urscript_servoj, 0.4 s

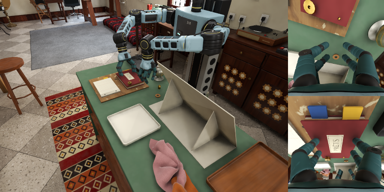R joints 91 25 -102 76 -69 62 43, 538 -25 56, -2 40 -92, -100 -4 0, 80, tips 18 -48 131, 19 48 131, -19 48 131, -19 -48 131. L joints 101 39 -105 98 -82 82 -104, 484 154 88, -2 0 -100, -94 -33 1, 32, tips 18 24 131, 19 -25 131, -19 -25 131, -19 24 131. Torso joints 624. Base. Camera 890 887 621, -36 -70 -62, -89 46 0
servoj([1.5877, 0.4391, -1.7753, 1.3324, -1.2041, 1.0845, 0.7434]) # right
rq_move(73) # right
set_thumb([0.018, -0.048, 0.131]) # right
set_index([0.019, 0.048, 0.131]) # right
set_middle([-0.019, 0.048, 0.131]) # right
set_ring([-0.019, -0.048, 0.131]) # right
servoj([1.7666, 0.6856, -1.8349, 1.7020, -1.4260, 1.4230, -1.8238]) # left
rq_move(181) # left
set_thumb([0.018, 0.024, 0.131]) # left
set_index([0.019, -0.025, 0.131]) # left
set_middle([-0.019, -0.025, 0.131]) # left
set_ring([-0.019, 0.024, 0.131]) # left
set_torso([0.624])
set_base([0.000, 0.000, 0.0000])

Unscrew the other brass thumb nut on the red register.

servoj([1.5748, 0.4376, -1.7765, 1.3272, -1.2043, 1.0742, 0.7337]) # right
rq_move(107) # right
set_thumb([0.019, -0.046, 0.132]) # right
set_index([0.019, 0.044, 0.132]) # right
servoj([1.6573, 0.3144, -1.7916, 1.1035, -1.4104, 1.4335, -2.8622]) # left
set_base([0.000, 0.000, -0.0001])
